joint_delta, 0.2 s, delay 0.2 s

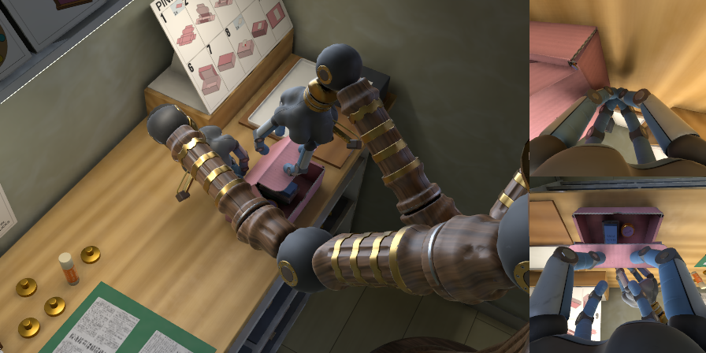R joints 92 -35 -97 125 -36 -103 -62, 584 -73 998, 33 0 -95, 67 71 23, 67, tips 0 -43 179, 43 0 179, 0 44 179, -43 0 179. L joints -5 36 -16 59 42 -99 -111, 702 -59 850, -25 -48 -84, 61 59 -52, 0, tips 0 7 180, 9 -2 181, 0 -11 179, -10 -2 180. Torso joints 459. Base. Camera 171 737 1983, 32 -56 -77, -85 -53 4

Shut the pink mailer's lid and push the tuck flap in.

R460501545502501517502499t500500500i500500499m500500500r499500501 L500500500499500501500500t500475483i463502472m500534474r536501473 B500500500
